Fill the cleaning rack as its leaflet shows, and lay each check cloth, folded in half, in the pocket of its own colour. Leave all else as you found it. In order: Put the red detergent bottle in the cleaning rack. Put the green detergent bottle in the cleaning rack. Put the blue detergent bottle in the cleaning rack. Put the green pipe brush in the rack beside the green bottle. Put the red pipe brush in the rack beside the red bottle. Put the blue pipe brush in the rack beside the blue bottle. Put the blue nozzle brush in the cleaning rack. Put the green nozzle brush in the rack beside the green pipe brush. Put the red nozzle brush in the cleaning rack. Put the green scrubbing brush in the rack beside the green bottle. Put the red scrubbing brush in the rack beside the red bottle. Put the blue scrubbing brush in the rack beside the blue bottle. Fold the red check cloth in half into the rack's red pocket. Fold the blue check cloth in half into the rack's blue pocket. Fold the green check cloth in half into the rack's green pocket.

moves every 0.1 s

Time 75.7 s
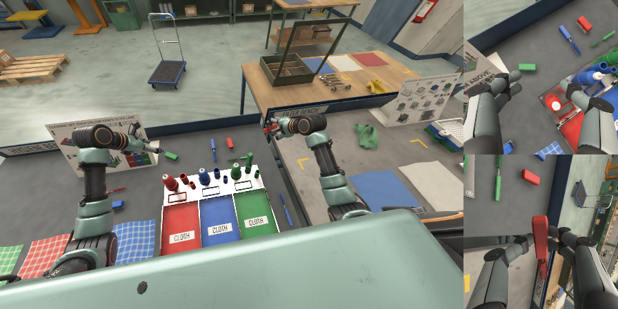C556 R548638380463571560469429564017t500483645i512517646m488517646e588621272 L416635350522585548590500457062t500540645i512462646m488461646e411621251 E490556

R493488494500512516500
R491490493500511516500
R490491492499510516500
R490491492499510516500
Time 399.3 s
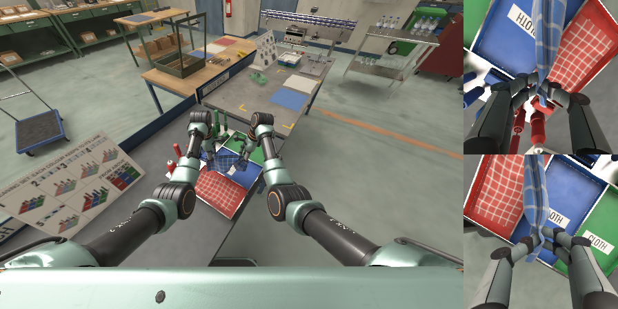C552 R515657367473596496501505600000t500492645i512508645m488507645e542608290 L477657367509599495501494400000t500507644i512492645m488493645e461607291 E500552

hold
hold
hold
hold
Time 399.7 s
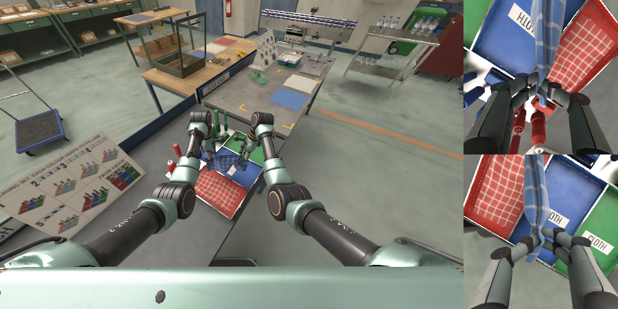C552 R515657367473596496501505600000t500492645i512508645m488507645e542608290 L477657367509599494501494400000t500507644i512492645m488493645e461607291 E500552

hold
hold
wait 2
R501499499 L501499501502501500500
R502500500500501499500 L503500503503503499500
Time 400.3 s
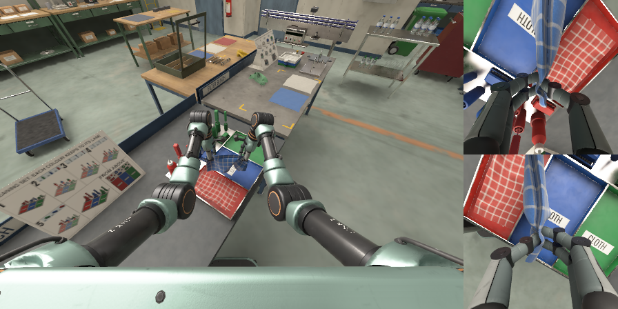C552 R515657367473596496501505600000t500492645i512508645m488507645e542608290 L477657367509599495500495400000t500507644i512492645m488493645e461607291 E500552

R504500500499502499500 L505500505505505499500
R505501501499503499500 L506500508506506499500
R506501501499503498500 L507501509507507498500
R506501501500503498500 L507501510508507498500
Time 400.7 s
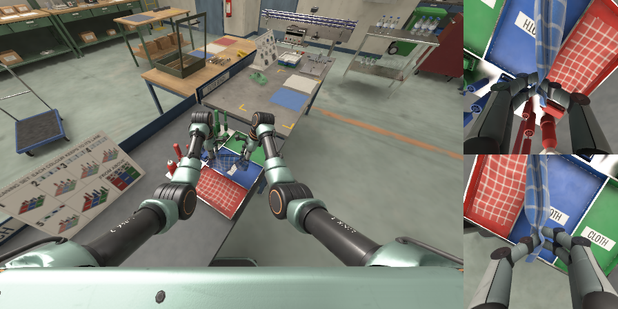C552 R517658368475597495504506600000t500492645i512508645m488507645e543607291 L479658371511599502492503400000t500507644i512492645m488493645e462607291 E500552

R506501501500504498500 L507502509508507498500
R506502501499504498500 L507501509508508498500
R505502501499503498500 L507501510508508498500
R506502501499503498500 L507502511508507498500
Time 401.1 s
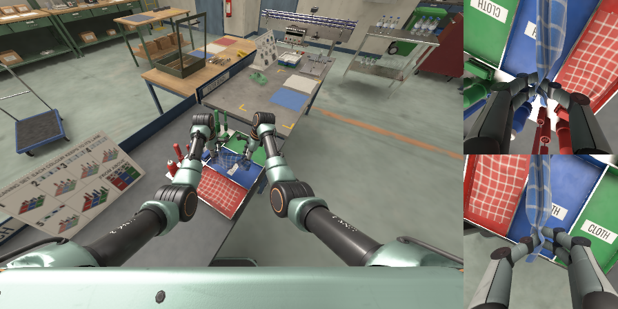C552 R520659369477597495510507599000t500492645i512508645m488507645e544606292 L482659376515598512481515403000t500507644i512492645m488493645e462607290 E500552

R506501502499503499500 L507502510508507499500
R506501502499504498500 L507501509509508499500
R505501501499506497500 L507501509508507498500
R505501501499507496500 L507501509507506498500
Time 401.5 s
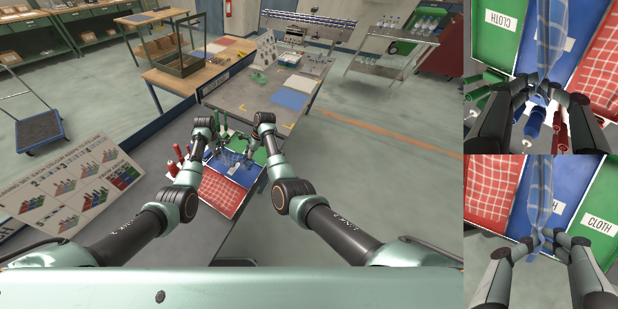C552 R522660370480598495516508598000t500492645i512508645m488507645e544605293 L486660381519596522471526408000t500507644i512492645m488493645e463608289 E500552

R504501501498508496500 L507501510507506498500
R504501501498509495500 L507501509506506499500
R504501502498510495500 L507501509506505499500
R504501502498509495500 L508501509506505498500
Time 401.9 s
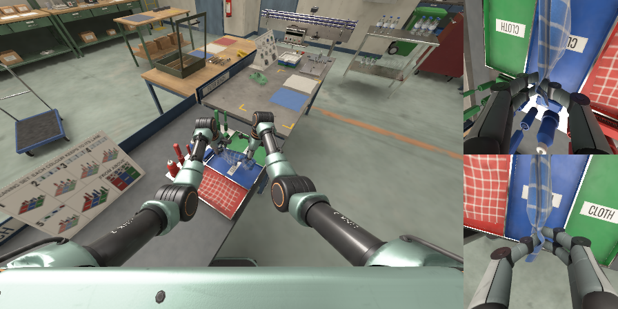C552 R524661371486599494530510595000t500492645i512508645m488507645e544603295 L489661386522593528464535414000t500507644i512492645m488493645e463607290 E500552

R504501501497509495500 L508501509506506498500
R504501501498509495500 L507501509507506499500
R504501501498510495500 L507501509507506499500
R504501502498510495500 L507502508506506499500
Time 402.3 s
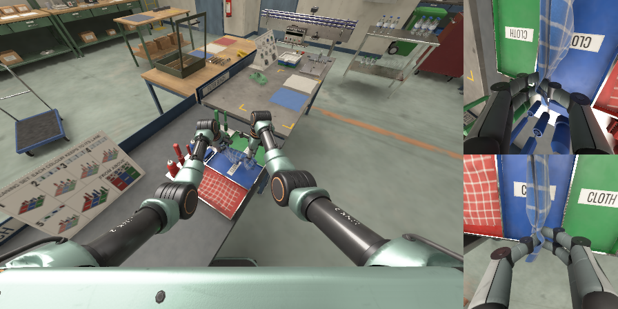C552 R526662372492599492544510589000t500492645i512508645m488507645e544600298 L492662390527590535457543421000t500507644i512492645m488493645e463606291 E500552

R503500501498508496500 L506501508505505498500
R503500500498507496500 L505500507505504498500
R502500500499505497500 L504499505504503499500
R502499500499503498500 L503500502502502500500
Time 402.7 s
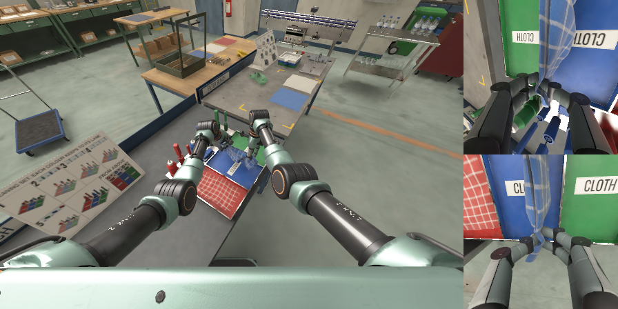C552 R527663373497599490553510584000t500492645i512508645m488507645e544595301 L495663394531587539453549427000t500507644i512492645m488493645e462604293 E500552

R501499498 L502499500501501500500
hold
hold
hold
hold
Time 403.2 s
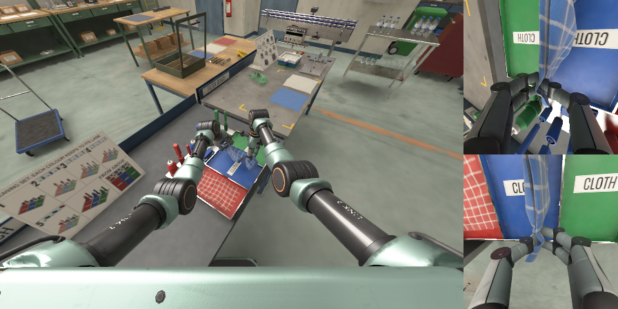C552 R528663374497599489554510583000t500492645i512508645m488507645e544594302 L495663394531587539453550427000t500507644i512492645m488493645e462604293 E500552

hold
R502500500502500500500 L501500500502500500500
R503501503503500499500 L503502502503499499500
R506503505504500499500 L505505505505499499500
R507504507506500498500 L505505507506499499500
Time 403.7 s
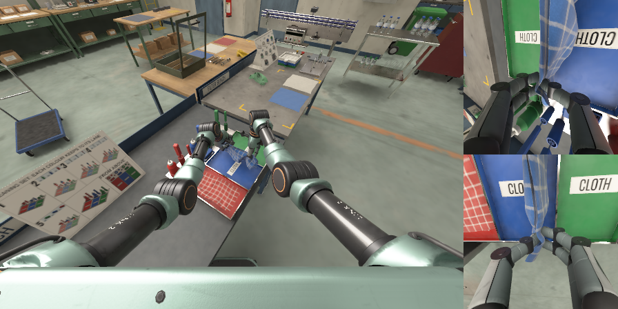C552 R529664376498600493554507584000t500492645i512508645m488507645e544594302 L497664396532585543454553429000t500507644i512492645m488493645e462604293 E500552

R507507507507501498500 L505507507507499498500
R505507507507500498500 L505508506507498498500
R503509502505500498500 L502510502
R500509497503500499500 L499509498
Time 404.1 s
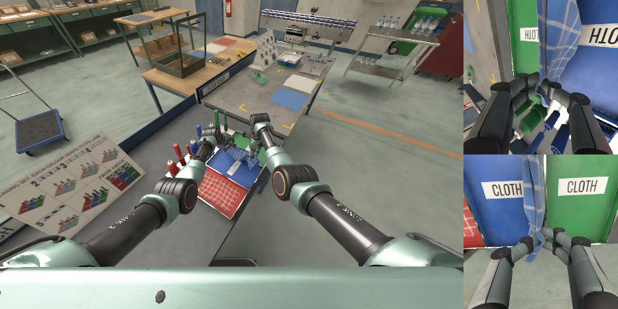C552 R531668379501600502554498584000t500492645i512508645m488507645e544597300 L499669399533580550456560433000t500507644i512492645m488493645e463603294 E500552

R497508493501500500500 L496508493
R494507489499500501500 L494507489499500501500
R492505486497500502500 L492505487498500502500
R491504485497500502500 L492504486498500502500
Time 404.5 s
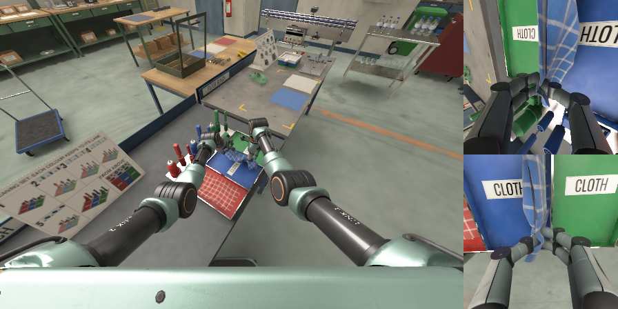C552 R529672376500600500555500584000t500492645i512508645m488507645e543600297 L496672396531581549456558432000t500507644i512492645m488493645e462606291 E500552

R491504485497500502500 L492504486498500501500
R492504486497500502500 L492505487497501501500
R492507486496500501500 L492506488497501501500
R493507489497500501500 L494507489497501501500
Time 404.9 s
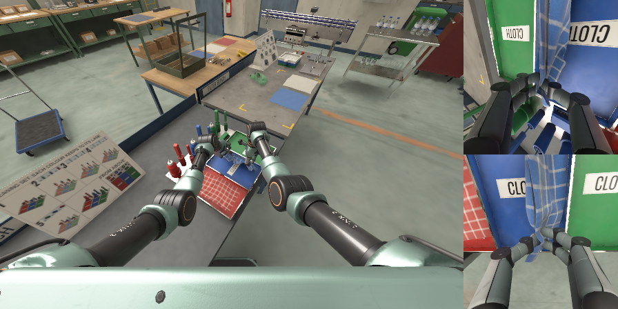C552 R525674370498600496555505584000t500492645i512508645m488507645e542602295 L493675391531584546454555430000t500507644i512492645m488493645e461610287 E500552

R496504493 L496505493
R499501496 L498501497499500500500
hold
hold
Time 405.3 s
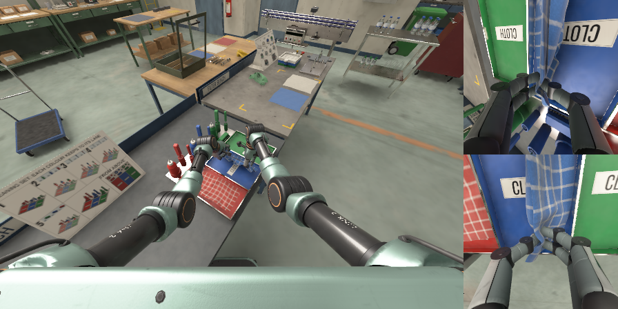C552 R524676369497600494555506584000t500492645i512508645m488507645e542603295 L492676390530585544454553429000t500507644i512492645m488493645e461611286 E500552

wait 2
L500498498
R501497499 L501496499
R502493500500500499500 L502493500500500499500
R503488502 L502488502501501499500
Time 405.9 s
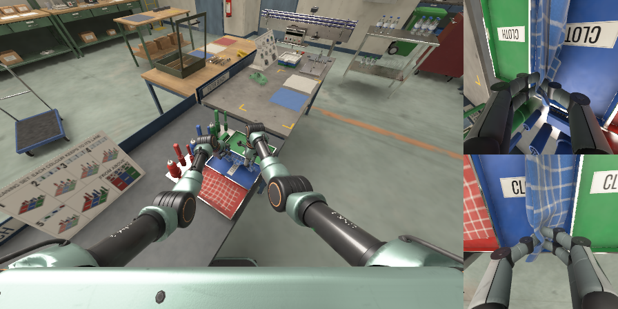C552 R525674369498600494555506584000t500492645i512508645m488507645e542603295 L492675390531584544454554429000t500507644i512492645m488493645e461611287 E500552

R503483504501500498500 L503484504501501498500
R505481506502500497500 L504481505501501497500
R505480507 L504480505502501497500
R506482508502500498500 L505483506502500498500
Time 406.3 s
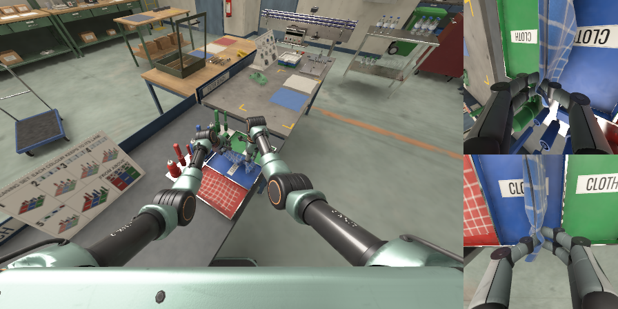C552 R527667372500600496555503584000t500492645i512508645m488507645e541601296 L494667393535582545455557431000t500507644i512492645m488493645e461610287 E500552

R508486511503500497500 L507487508503500498500
R510492513505500497500 L509491511504499499500
R512495515506500497500 L509495512505498499500
R513498515506500498500 L510498512506498499500
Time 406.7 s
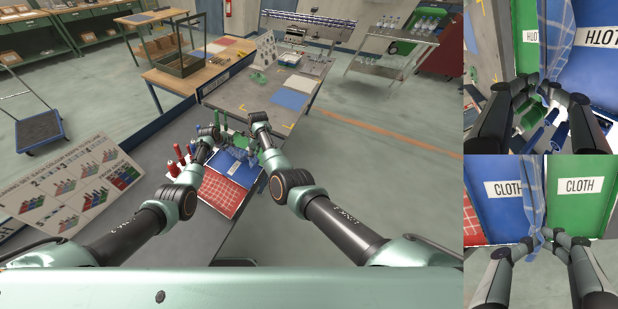C552 R531664379505600503555495584000t500492645i512508645m488507645e542599298 L498665398535579551457562434000t500507644i512492645m488493645e462607290 E500552

R513498517506500498500 L510498512506498499500
R512499516506500498500 L509498512506498499500
R511500515506500497500 L509499512506498499500
R509503511506500496500 L507503509507498499500
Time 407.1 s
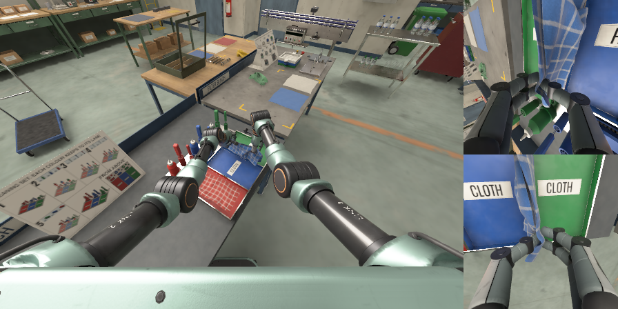C552 R536665387509599512554486583000t500492645i512508645m488507645e545595301 L502665404535573558460568438000t500507644i512492645m488493645e463602294 E500552

R506506507506500495500 L504506505509498497500
R503509502505500494500 L502509501510498496500
R500511499505501494500 L501511499511498496500
R498510496503501495500 L499510496508498497500
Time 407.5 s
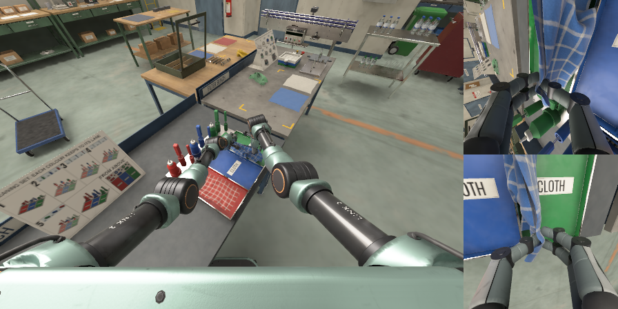C552 R538669389517597518553476581000t500492645i512508645m488507645e544595301 L503669406536563569466578447000t500507644i512492645m488493645e463603293 E500552

R496508493500500498500 L496508493502499499500
R494505490498499501500 L494505491497501501500
R492503485496500503500 L493503488493502502500
R490502482495500505500 L491501486490503503500
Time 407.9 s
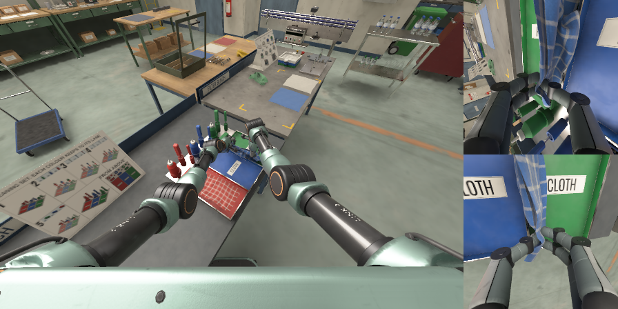C552 R534672384515598514554480582000t500492645i512508645m488507645e542596300 L501672402536567564464574443000t500507644i512492645m488493645e462606291 E500552

R490502482494500505500 L490501485489503504500
R491503482493500505500 L491502486490502504500
R490503482493500505500 L492503486491502504500
R490505482492500506500 L491505485492501504500
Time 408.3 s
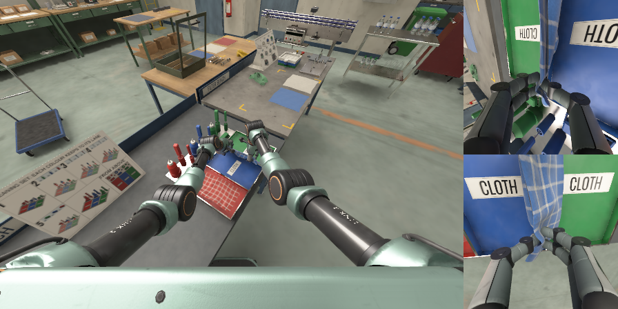C552 R530674377507600505555492583000t500492645i512508645m488507645e542599298 L497674397534578553458563435000t500507644i512492645m488493645e461607290 E500552

R489506482492500506500 L490506484493501504500
R490507482492500506500 L490508484493500504500
R490509481492500506500 L491508484493500504500
R491508483494500506500 L492508485493501504500
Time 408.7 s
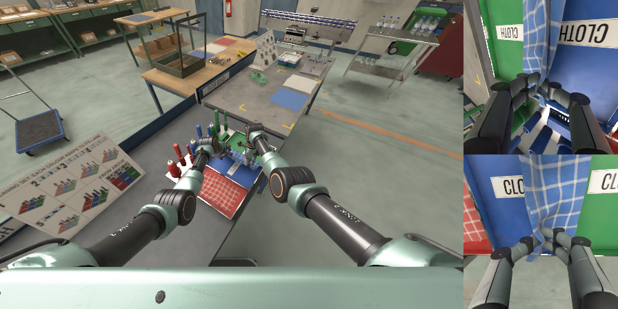C552 R525678370498600493555507584000t500492645i512508645m488507645e543597299 L493678390529585544454553429000t500507644i512492645m488493645e461610288 E500552

R492508485496500505500 L493508488494501503500
R494507488497500504500 L494506491496500502500
R496504491498500503500 L495504492497500501500
R498501494499500502500 L497502494498500501500
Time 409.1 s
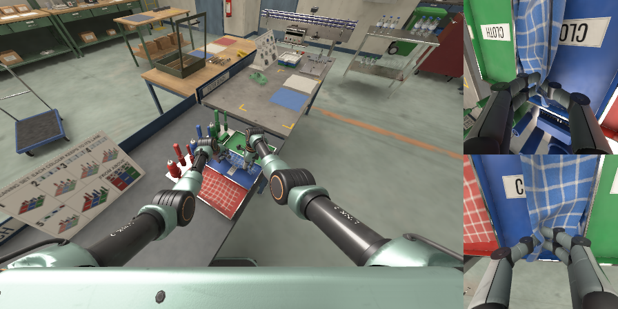C552 R523681366493599489554513583000t500492645i512508645m488507645e543599298 L490681387527588539452548426000t500507644i512492645m488493645e460610287 E500552

hold
hold
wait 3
R501498497
hold
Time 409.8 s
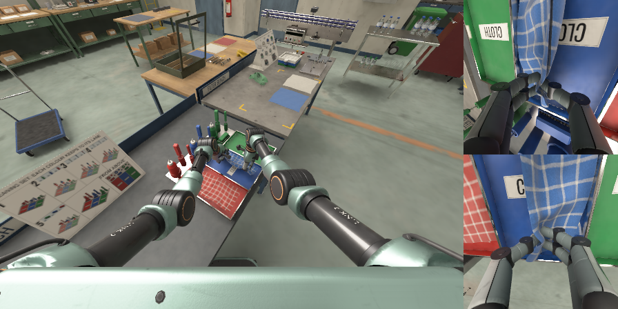C552 R523681366493599489554514583000t500492645i512508645m488507645e543599298 L490681387527588539452547426000t500507644i512492645m488493645e461610287 E500552

hold
hold
R499500496499500501500 L499499497499500500500
R498501494498500502500 L497500495498500501500
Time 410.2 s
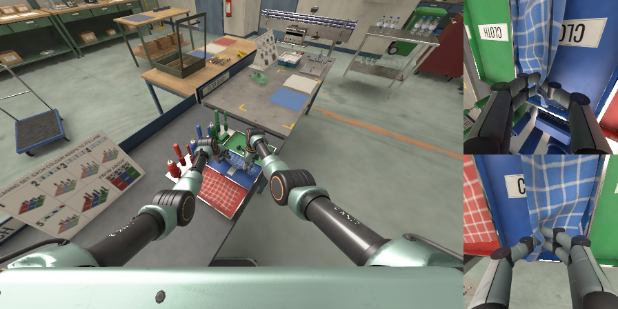C552 R522682366492599488554514583000t500492645i512508645m488507645e543599298 L490681386527588538452547426000t500507644i512492645m488493645e460610287 E500552

R497502492498500502500 L495502493497501501500
R496503491498500503500 L495503492496501501500
R495504490498501503500 L494503491496500502500
R496503490498501503500 L495502491496500502500
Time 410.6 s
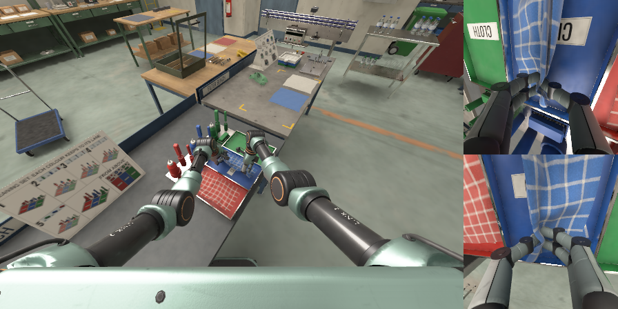C552 R520684362488598485554520582000t500492645i512508645m488507645e544600298 L488683383525591533450541423000t500507644i512492645m488493645e460610287 E500552

R495503489498500503500 L495503491496500502500
R496503490498500503500 L495502492497500502500
R496502492 L496501493498500502500
R498501494499500501500 L497500494
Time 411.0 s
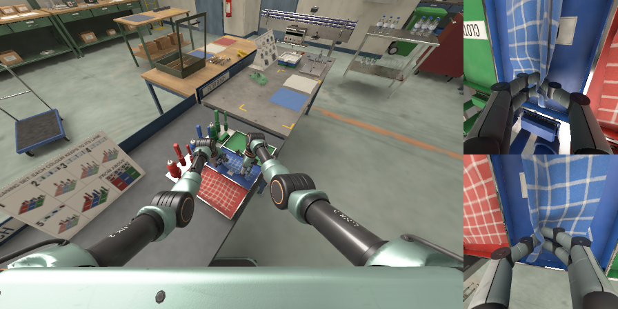C552 R518685360484597482553523581000t500492645i512508645m488507645e543602296 L486685380522593529449537422000t500507644i512492645m488493645e460611287 E500552

L499499497499500500500
hold
hold
hold
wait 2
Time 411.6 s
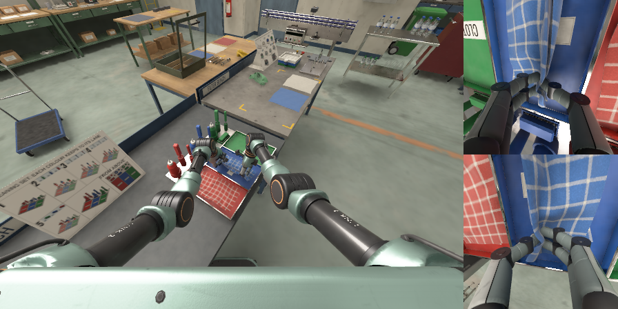C552 R518686359484597482553524581000t500492645i512508645m488507645e543602296 L486685380523593528449536422000t500507644i512492645m488493645e459611287 E500552

R500498497t500487501i500512502m500513502 L500498499499501501500t500514501i500488502m500487502
Rt500475500i500524502m500524501 L500497499498501502500t500525501i500477502m500475502
R500497496501500501500t500469500i500529502m500531501 L499497499496500502500t500530500i500471501m500470501
R500496496t500483500i500517500m500518500 L499497497495500502500t500517500i500482500m500482500
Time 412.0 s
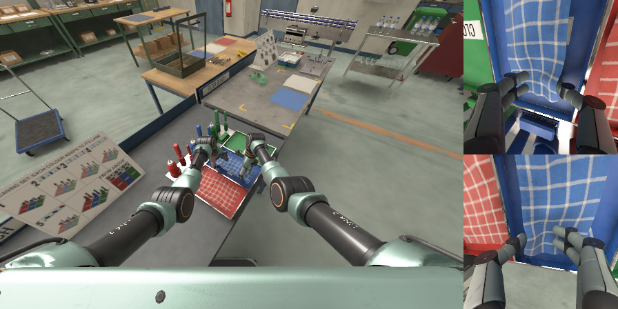C552 R518685359483597482553524582048t500466645i512531647m488532647e543603295 L485684380520595524448531420047t500533645i512470647m488469646e460609289 E500552

R500495495500501502500t500495500i500506500m500506500 L498496497495500502500t500506500i500493500m500494500
R499495495499501502500 L498496496494500503500t500499500
R498496493498500503500t500504500i500496500m500496500 L496496495495500503500i500501500
R496495492497500504500t500510499i500491499m500492499 L496495493496500502500
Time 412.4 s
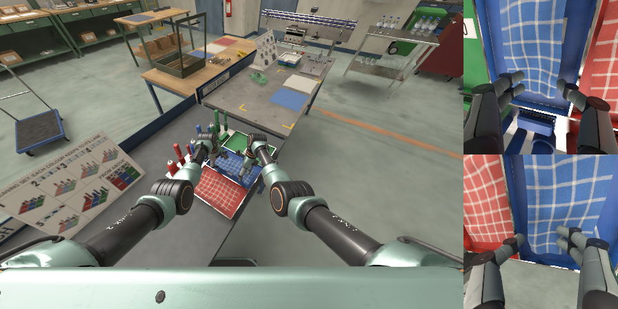C552 R517684357480596480552528581048t500466645i512532647m488532647e544606292 L484683379517597517447523418051t500534645i512466647m488467646e460605293 E500552

R496494491496500504500t500501500i500501500m500499500 L495496491497500502500
R496493491496500504500t500498500i500503500m500502500 L495495491497500502500
R496493492496501504500 L496494492
R497494493497501503500 L497494494498500501500
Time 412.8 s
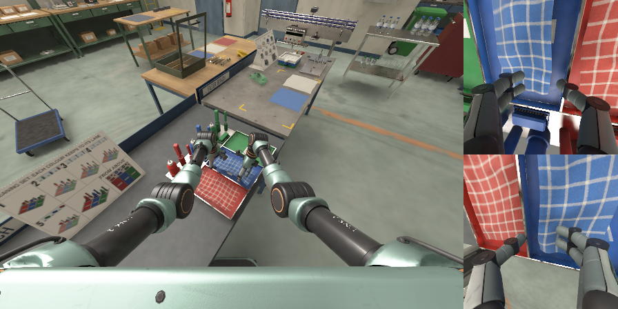C552 R515681354474593475551535578048t500467645i512532647m488532646e544607292 L482682376515598513447519418051t500534645i512467647m488467646e460607291 E500552

R498495495498500502500 L498496495
R499497496499500502500 L499497496499500501500
R500498498499500501500
hold
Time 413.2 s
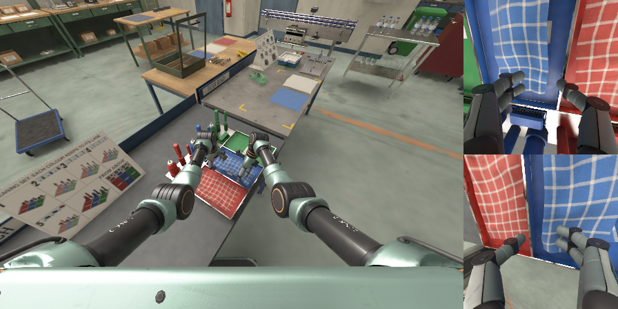C552 R515681353472592473550538578049t500467645i512533647m488533646e545607292 L482681375514598512446517417051t500534645i512467647m488467646e460607291 E500552

R500498498
hold
L499498499
hold
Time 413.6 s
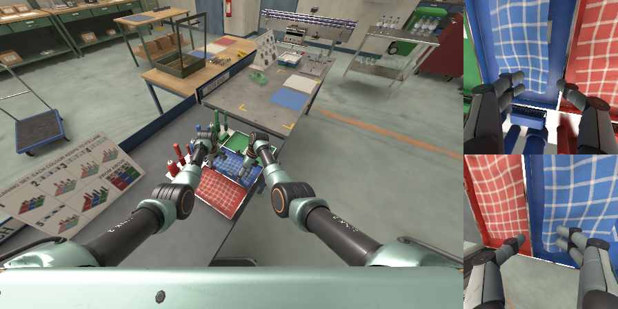C552 R515681353472592473551537578049t500467645i512533647m488533646e545607292 L482681375514598512446517417051t500534645i512467647m488467646e460607291 E500552

hold
R500494498501500500500 L500495498499499500500
R500490498502499501500 L499490497498498500500
R500487497502497501500 L499485496497497499500
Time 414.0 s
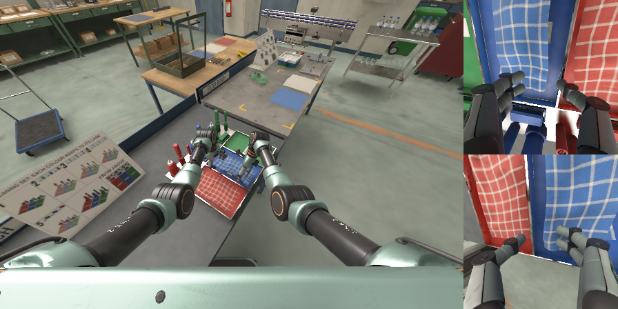C552 R515678353472593475549536579049t500467645i512533647m488533646e544608290 L482678375514599510448516416051t500534645i512467647m488467646e460607291 E500552

R501485498503496501500 L498485495496496499500
R502488501504494500500 L497488496496494500500
R504492505505491498500 L498493495497492501500
R505495508506489497500 L498496495497490501500
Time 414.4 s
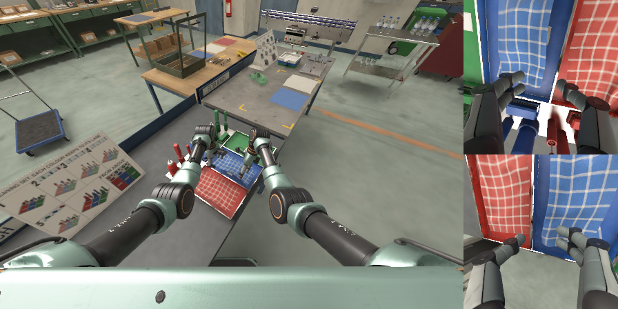C552 R516674354475594477543532585049t500467645i512533647m488533646e543610289 L481675374513599507455512411051t500534645i512467647m488467646e460607291 E500552

R506497508506490497500 L498498494497490501500
R506498508506490498500 L497497495497490501500
R506498508506490498500 L497498494497490501500
R507498509506490497500 L497497495497490501500
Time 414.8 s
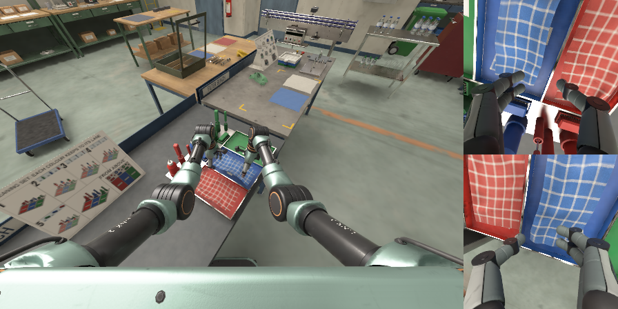C552 R519674359482597483528522593049t500467645i512533647m488533646e543608290 L479674371511599503471507405051t500534645i512467647m488467646e460607291 E500552

R507498509506490497500 L497498494497490502500
R507498509506489497500 L497498495497489502500
R506498509506489497500 L498498494497489501500
R506498508506490497500 L497498494497490501500
